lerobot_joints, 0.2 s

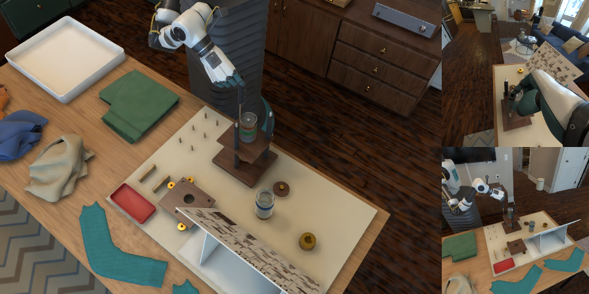R joints 33 36 110 52 -89 40, 556 -288 355, 12 51 -85, 98 -18 3, 4, tips 16 32 124, 17 58 126, 7 45 62, -11 43 56, -22 42 51. Torso joints 417. Base. Camera 1237 -745 1199, -49 27 -83, 53 85 -3
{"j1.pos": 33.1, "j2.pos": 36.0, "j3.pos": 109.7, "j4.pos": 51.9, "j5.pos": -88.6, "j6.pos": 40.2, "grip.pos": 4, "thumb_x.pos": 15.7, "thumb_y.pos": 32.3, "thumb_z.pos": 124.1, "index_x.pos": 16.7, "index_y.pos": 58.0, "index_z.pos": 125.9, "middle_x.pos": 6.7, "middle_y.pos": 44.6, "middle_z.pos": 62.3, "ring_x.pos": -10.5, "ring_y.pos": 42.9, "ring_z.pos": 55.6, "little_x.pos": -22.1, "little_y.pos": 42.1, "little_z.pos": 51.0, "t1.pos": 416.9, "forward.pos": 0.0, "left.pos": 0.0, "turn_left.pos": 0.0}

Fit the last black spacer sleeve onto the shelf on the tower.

{"j1.pos": 28.6, "j2.pos": 35.1, "j3.pos": 108.9, "j4.pos": 50.3, "j5.pos": -84.1, "j6.pos": 38.1, "grip.pos": 0, "thumb_x.pos": 17.7, "thumb_y.pos": 48.7, "thumb_z.pos": 118.7, "index_x.pos": 19.0, "index_y.pos": 40.4, "index_z.pos": 119.1, "middle_x.pos": 6.7, "middle_y.pos": 44.6, "middle_z.pos": 62.3, "ring_x.pos": -10.3, "ring_y.pos": 42.8, "ring_z.pos": 55.6, "little_x.pos": -21.4, "little_y.pos": 41.3, "little_z.pos": 51.9, "t1.pos": 416.9, "forward.pos": 0.0, "left.pos": 0.0, "turn_left.pos": 0.0}
